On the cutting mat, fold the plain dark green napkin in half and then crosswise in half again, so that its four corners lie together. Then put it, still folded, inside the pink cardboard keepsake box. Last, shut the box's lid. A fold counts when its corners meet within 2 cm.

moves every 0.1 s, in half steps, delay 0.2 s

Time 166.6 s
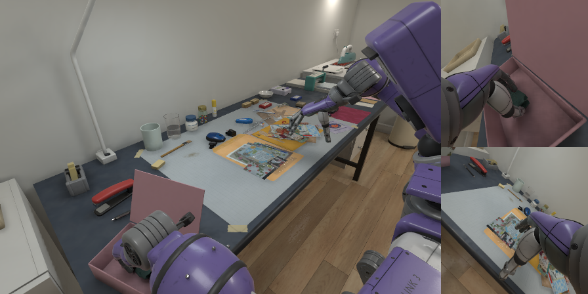C530 R571589419499600500414499551096t515488623i521606624m504606625r487607622e643559460 L452624331503600504582500442042t517482625i521425625m504426625r488431622e530581271

Lr500488499
Lr500492499
L500496500
L500492500
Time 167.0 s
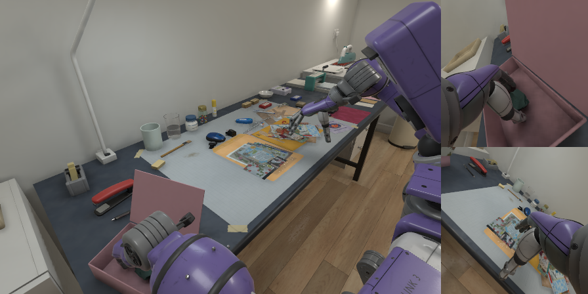C530 R571589419499600500414499551096t515488623i521606624m504606625r487607622e643559460 L452624331503600504582500442071t515496625i521411625m504411625r488411622e530581271

L500486500
L500478500
L500468500
L500454500
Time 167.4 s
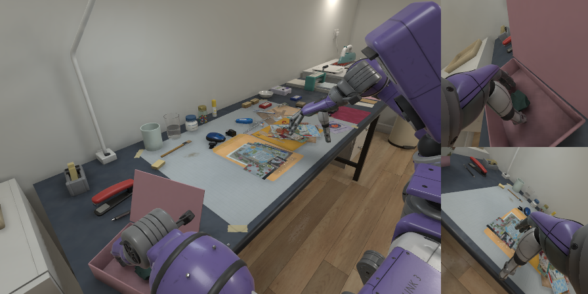C530 R571589419499600500414499551096t515488623i521606624m504606625r487607622e643559460 L452622331503600504582500442072t515497625i521410625m504410625r488409621e530581271

L500438500
L500424500
L500426500
L500454500
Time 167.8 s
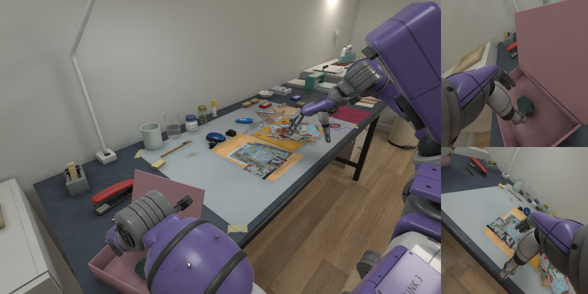C530 R571589419499600500414499551096t515488623i521606624m504606625r487607622e643559460 L452613331503600504581500442072t515497625i521410625m504410625r488409621e529580272

L500484500
hold
L500500500
L500496500500502500500t500498500i500504500m500503500r500503500
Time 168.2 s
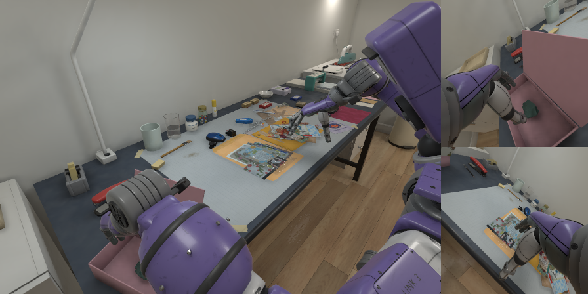C530 R571589419499600500414499551096t515488623i521606624m504606625r487607622e643559460 L452603331503600504582500442072t515497625i521410625m504410625r488409621e527579274

L504472502500512500500t500492500i500506500m500505500r500505500
L507448505498524501500t500490500i500506500r500505500
L511432507497530503500t500496500i500506500m500505500r500505500
L511428507497534503500t500497500m500505500r500505500
L511426507497536503500t500498500m500501500r500505500
